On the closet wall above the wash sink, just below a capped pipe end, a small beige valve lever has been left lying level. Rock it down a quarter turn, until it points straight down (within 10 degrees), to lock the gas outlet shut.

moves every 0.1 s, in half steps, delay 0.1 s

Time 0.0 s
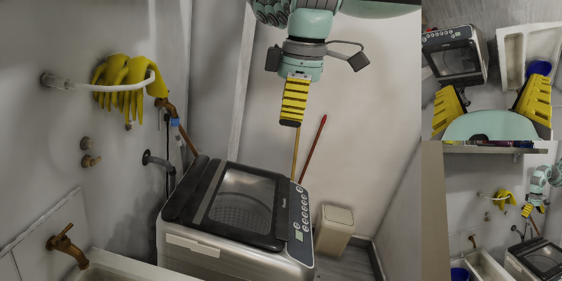C527 R541543367500600500473500404087e550497406

hold
R500504500
R500510500e500510500
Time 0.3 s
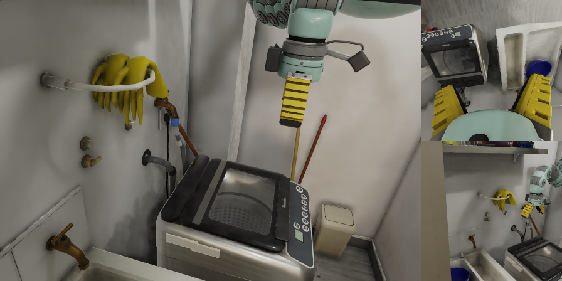C527 R541543367500600500473500404087e550497406

R500522500e500522500
R500532500e500534500
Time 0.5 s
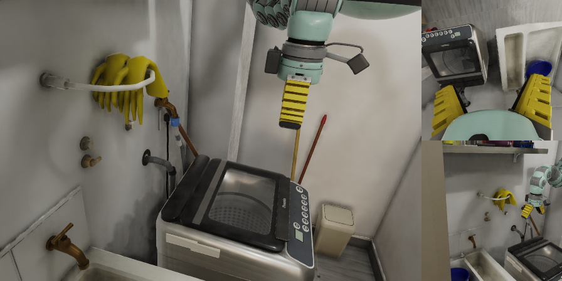C527 R541545367500600500473500404087e550497406

R500542500e500542500
R500550500e502548501
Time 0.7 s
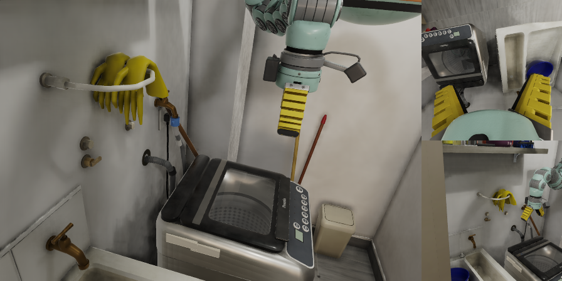C527 R541548367500600500473500404087e550501406

R500552500e501548503
R500548500e499546502
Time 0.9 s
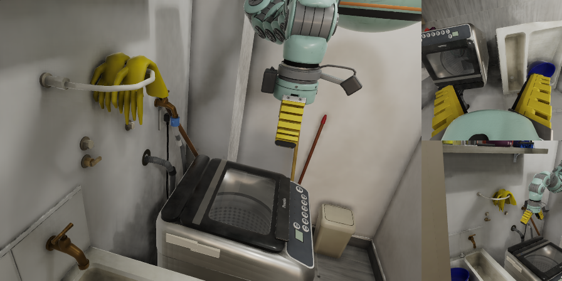C527 R541554367500600500473500404087e550505406

R500546500e499546502
R500548500e500548500
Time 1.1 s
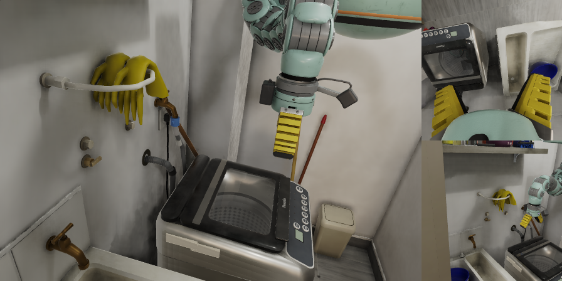C527 R541559367500600500473500404087e550510406

R500550500e502548501
R500542500e499540502
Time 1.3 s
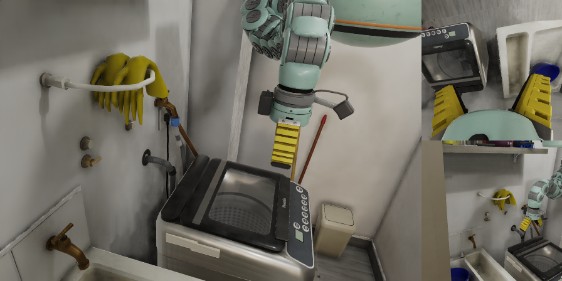C527 R541564367500600500473500404087e550515406

R500536500e500538500
R500540500e500542500
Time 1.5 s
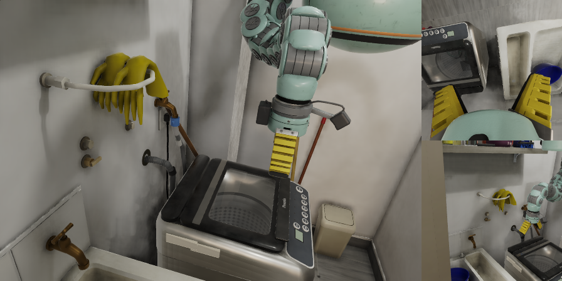C527 R541568367500600500473500404087e550520406

R500546500e502546501
R500544500e500542500
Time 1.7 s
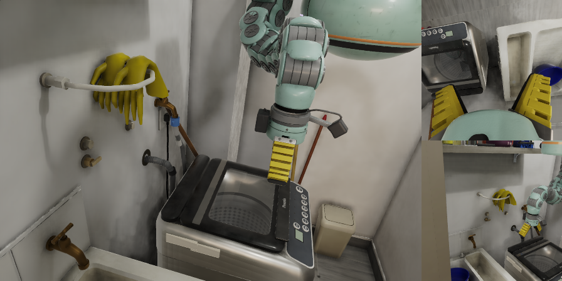C527 R541572367500600500473500404087e550524406

R500536500e500536500
R500534500e500536500
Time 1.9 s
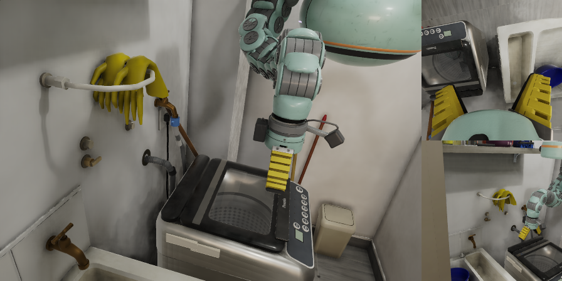C527 R541577367500600500473500404087e550528406

R500540500e500542500
R500548500e500546500
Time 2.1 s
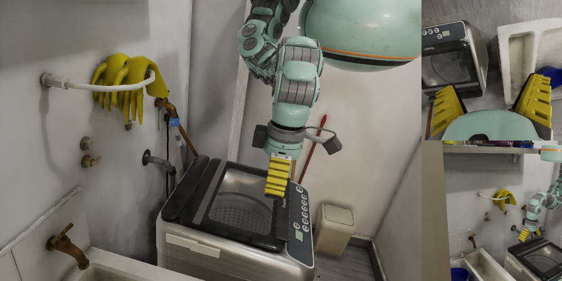C527 R541580367500600500473500404087e550532406

R500542500e500542500
R500540500e500540500
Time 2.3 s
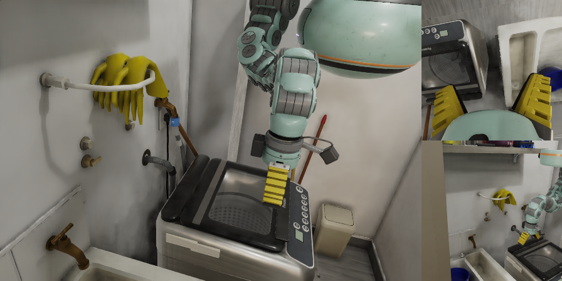C527 R541585367500600500473500404087e550537406

R500538500e500540500
R499542502e500542500
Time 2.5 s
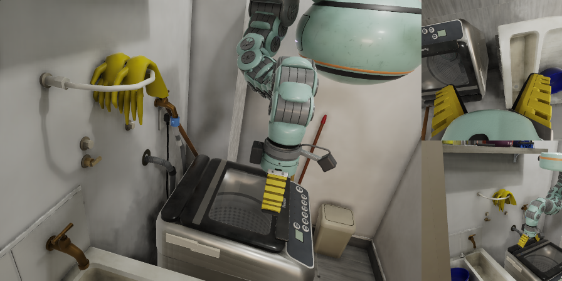C527 R541589367500600500473500404087e550541406

R500542500e500542500
R500538500e500538500
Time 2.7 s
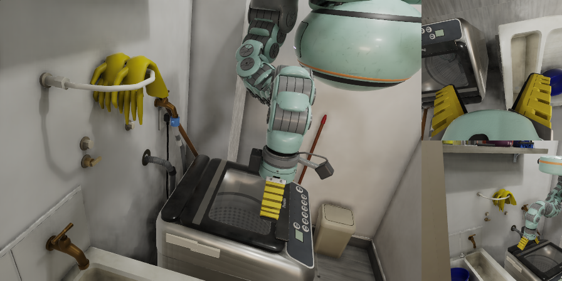C527 R541593367500600500473500404087e550545406

R500526500e500532500
R500514500
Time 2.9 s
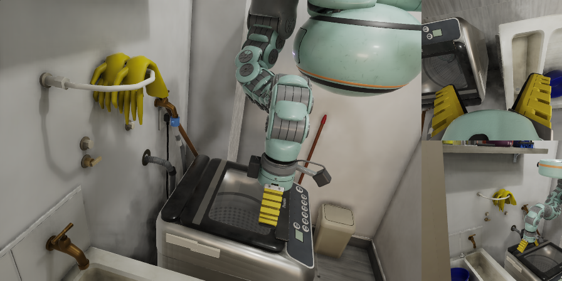C527 R541597367500600500473500404087e550549406

hold
hold
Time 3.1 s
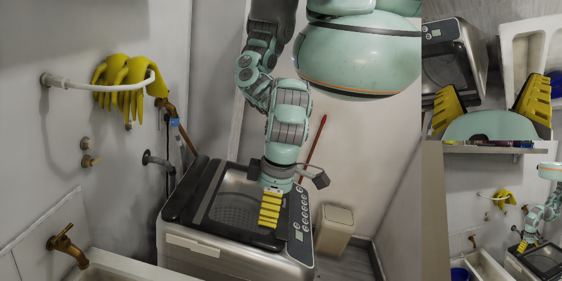C527 R542598367500600500473500404087e550551406

hold
hold
hold
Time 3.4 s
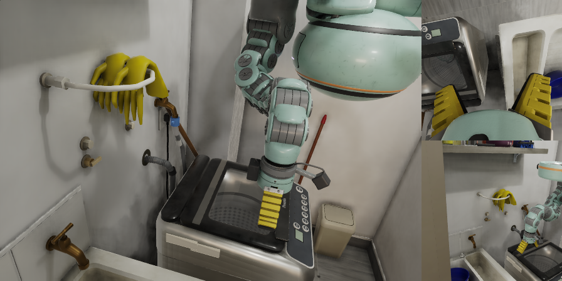C527 R541598367500600500473500404087e550551406

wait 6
R481502497503490511460
R460502495507478522460e490502484
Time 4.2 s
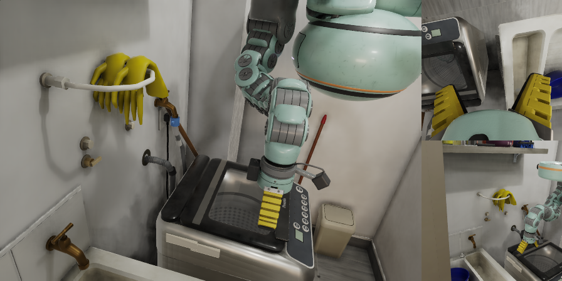C527 R541598367500600500473500404087e550551406

R445502497510472525460e492506485
R449502499511472526500e498508486
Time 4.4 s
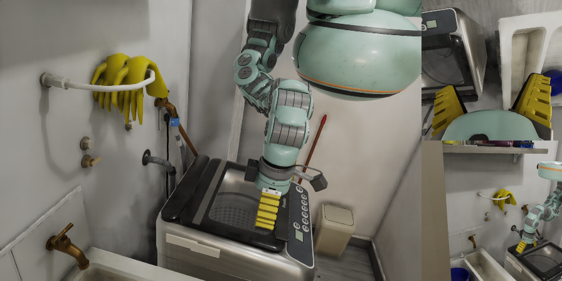C527 R537598367493600502479501402087e548551405

R450502501513474527500
R449502503513474527464
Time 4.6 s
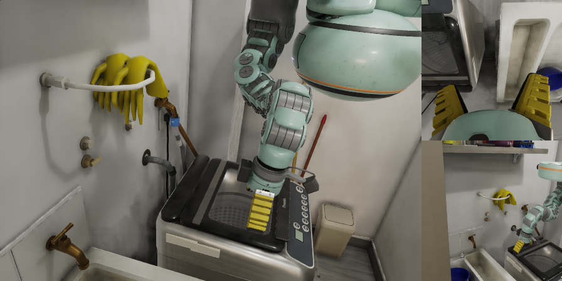C527 R532598366484599505489503401082e548552403

R446500504513474527500
R444498505514474525500e495506497
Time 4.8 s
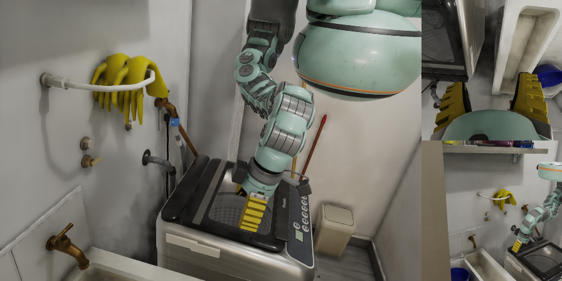C527 R527599367474596508498507400068e547552402

R443498507517474524500e497512496
R444498507517474524500
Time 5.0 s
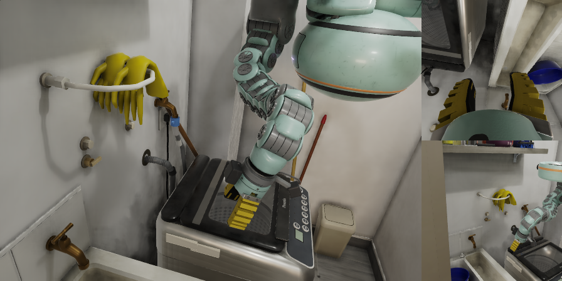C527 R521599367465593510506513401052e546553402

R444498509519474525500
R443494511519476523500
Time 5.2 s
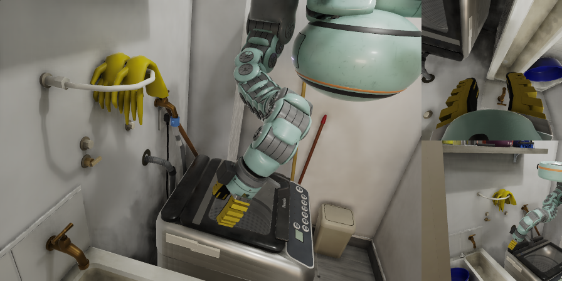C527 R515599368456589512514520403048e546554402

R441494515522478523500
R441496515523478521500e487514503
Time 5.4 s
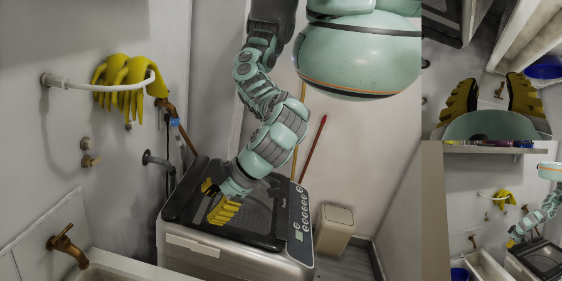C527 R510598369448584513520527406048e544555402

R441496515525478522500e494522504
R440496516525478522500
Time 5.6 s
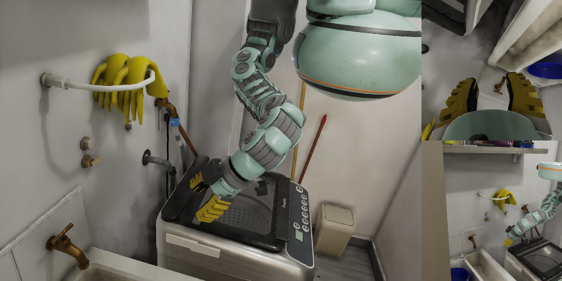C527 R503597370440579516525537411048e543556402

R441492519526478520500
R442490522528480519500
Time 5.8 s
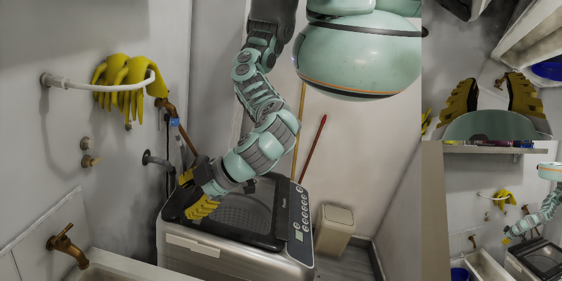C527 R497597372433572517529547416048e542558402

R443490523529482517500
R443490523529482517500e488522510
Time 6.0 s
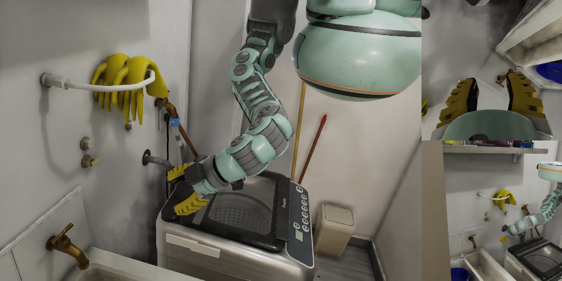C527 R491596374427566519531557424048e540559403

R440490525529482517500e492530512
R443492527532482516500e491530513
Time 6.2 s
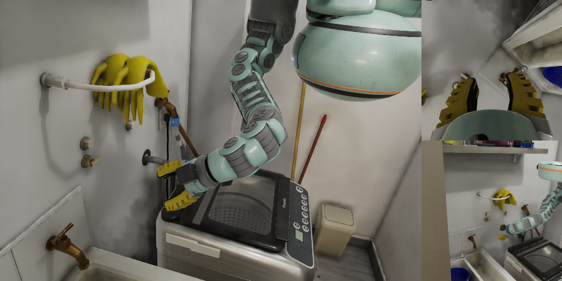C527 R485595376422559521532566432048e538561404

R443492532533484515500
R446488531533486515500
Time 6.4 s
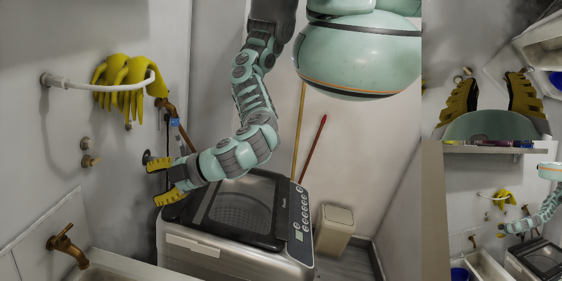C527 R479594379418552522532575442048e537564406

R447486533534486513500
R449488534535488511500
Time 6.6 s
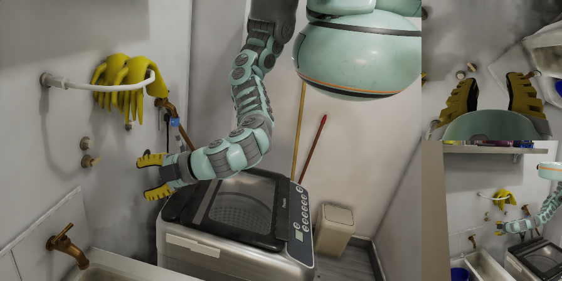C527 R473593382414545524530583453048e535566407

R448488536535488511500
R448486536535488511500
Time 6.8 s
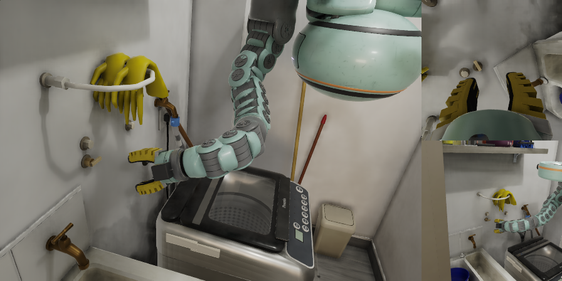C527 R468592386411539525529589465048e534568409

R457488536531492509500
R465492529528494507500
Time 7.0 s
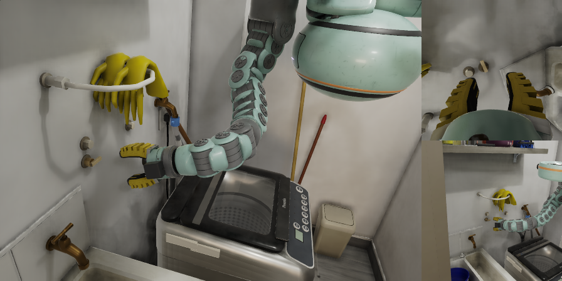C527 R463590389409532526526594478048e532571411

R477494519520496506500
R486496513513496502500
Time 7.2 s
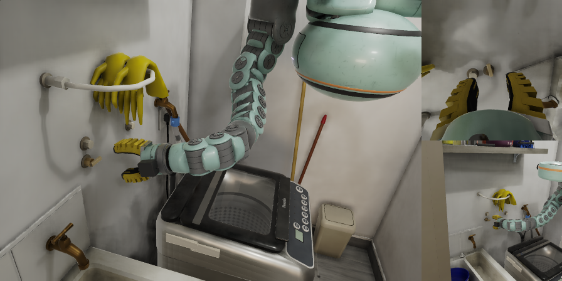C527 R459589393407527527524596488048e531573412

R495498506
hold
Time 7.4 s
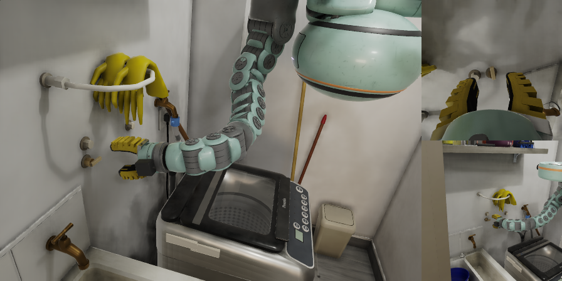C527 R457589394407525527524597493048e530574413

hold
hold
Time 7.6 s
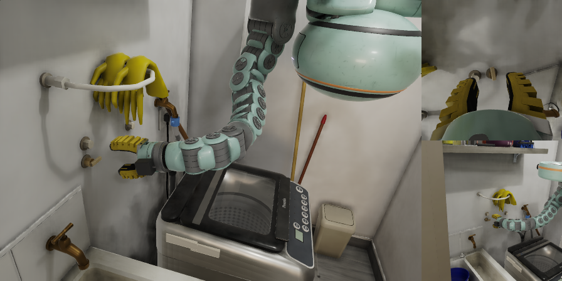C527 R457589394407524526524597494048e530574414

R477506510499500502478
R455510522
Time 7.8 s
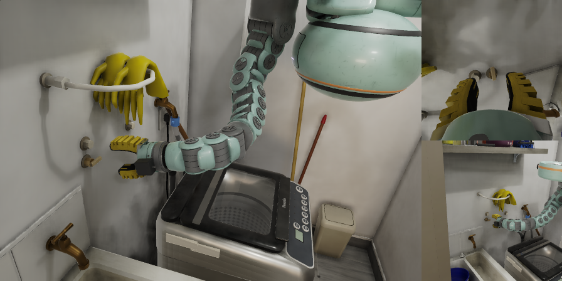C527 R457589394407524526524597494048e530574414

R442514529
R450514524
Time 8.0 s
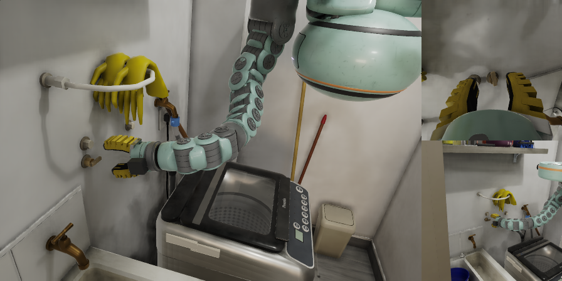C527 R451590397407524527523597494047e527575415

R460514517
R472510510
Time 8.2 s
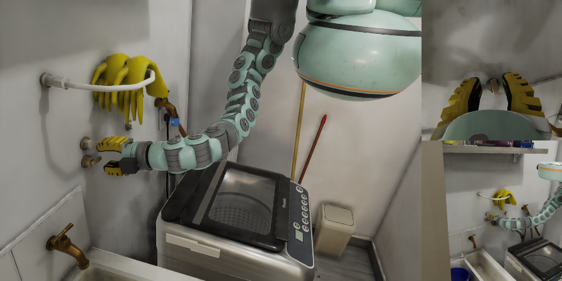C527 R446592399407524527523597493033e523575416

R481510506
R481506506
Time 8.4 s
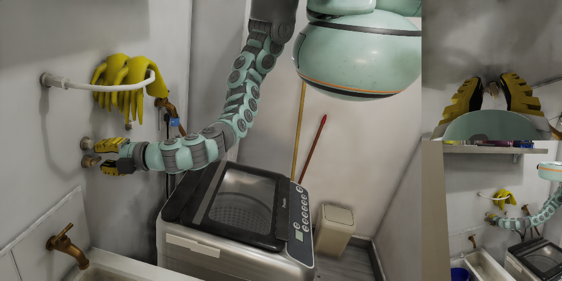C527 R445592400406523526522597493031e521576417

R483504507
hold
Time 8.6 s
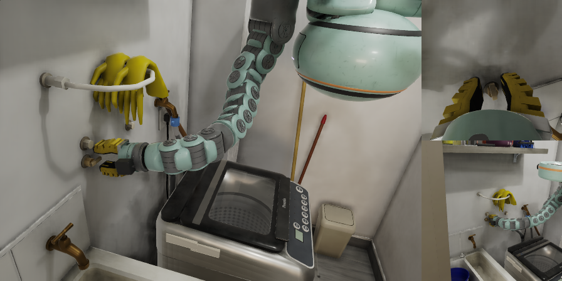C527 R444593400406523526522597493031e521576417

hold
R503502499
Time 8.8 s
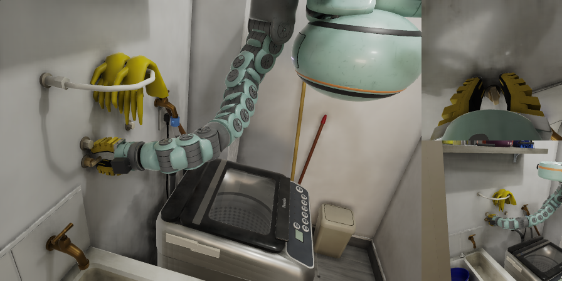C527 R442593401406523526522597493028e519576417

hold
R500500500
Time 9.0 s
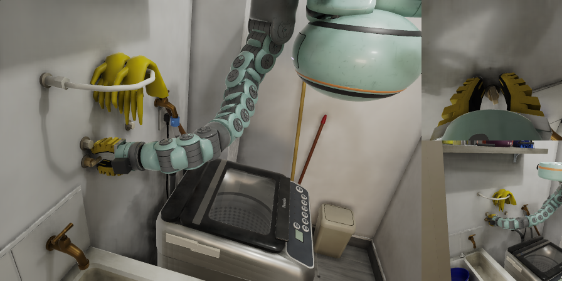C527 R442593401406524526523597493027e519576417

R500500500500502500479
hold
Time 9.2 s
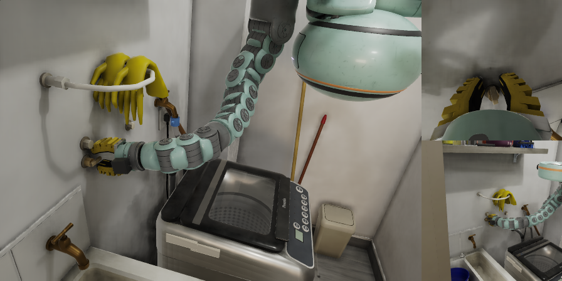C527 R442593401406524526523597493027e519576417

hold
hold
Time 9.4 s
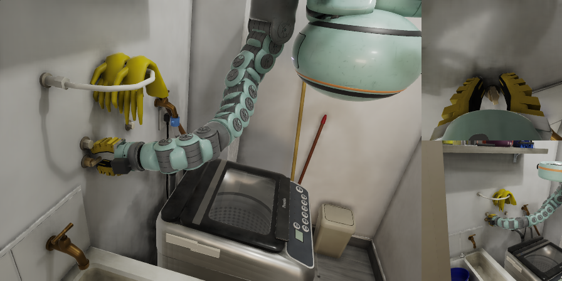C527 R442593401407524527523597493027e519575417

hold
hold
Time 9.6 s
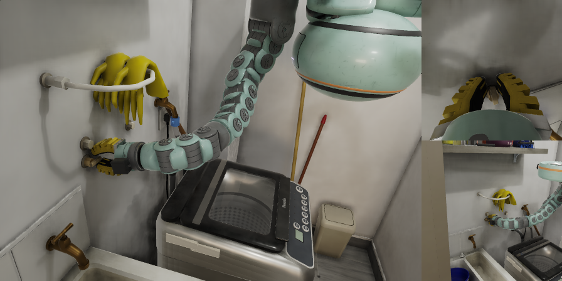C527 R442593401407524527523597493014e519575417

hold
hold
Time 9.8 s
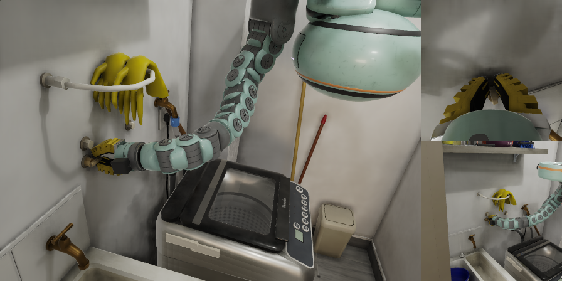C527 R442593401407524527523597493009e519575417

R500502500492500503500
R500506500477500506497
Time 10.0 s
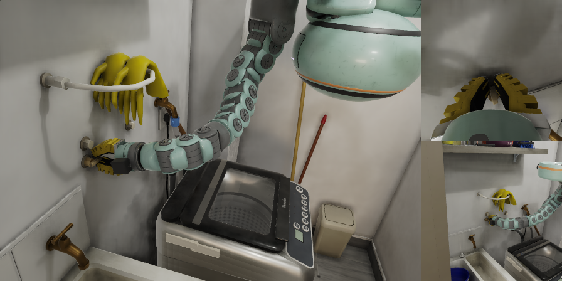C527 R442593401407524527523597493009e519575417

R500510500463500510504
R500512500461500511500
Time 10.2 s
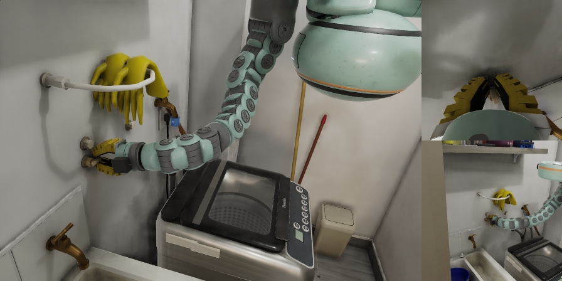C527 R442594401406524524520597483009e519576417

R501512498461498511500
R499512497461500511500
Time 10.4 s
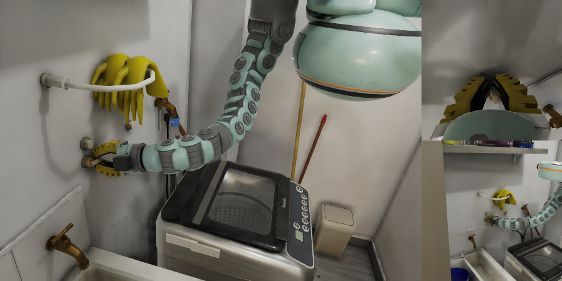C527 R442595400405523521516594470009e521578419

R499512497461500511500
R498514495461500511500
